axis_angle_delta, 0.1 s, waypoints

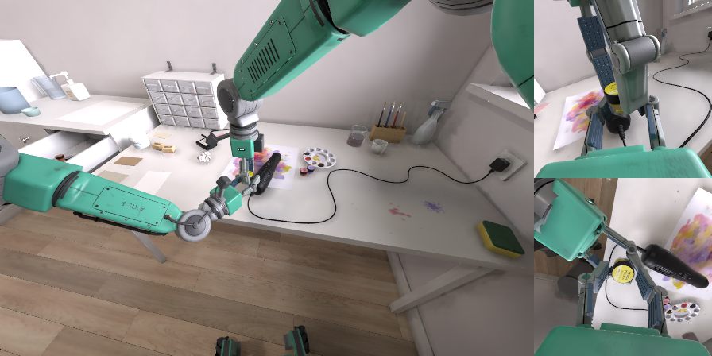R 522 1 227, 0 -1 -100, 97 -25 0, 44. L 536 -12 201, 71 -71 0, -71 -71 0, 17. Base. Camera 127 -8 569, 73 -9 -67, -12 -99 0

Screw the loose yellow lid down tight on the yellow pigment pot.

right position: -0.1 -0.1 -0.1; rotation: 0.00 0.00 1.00 25.5
left position: 0.0 -0.1 0.0; rotation: -0.16 0.83 -0.54 0.8; gripper: 0.0
